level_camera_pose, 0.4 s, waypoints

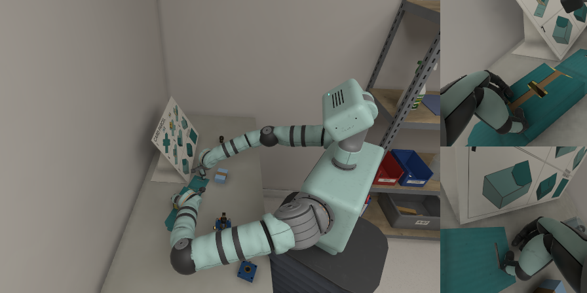R -68 959 949, 5 99 -13, -32 14 94, 4, tips 15 27 90, 15 52 91, 5 37 62. L -144 926 745, 17 93 34, 89 1 -46, 14, tips 14 -21 90, 14 -60 92, 6 -37 63. Base. Camera 958, 2 62 78, 100 -3 0
R483740487505599487468514594004t500500500i500500500m500500500 L464731436517593534589501454014t500500500i500500500m500500500 B500500500

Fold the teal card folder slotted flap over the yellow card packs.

R482740485505599487468514594005t500500501i500501501 L464733436516593534589501454019t497505502i499500501
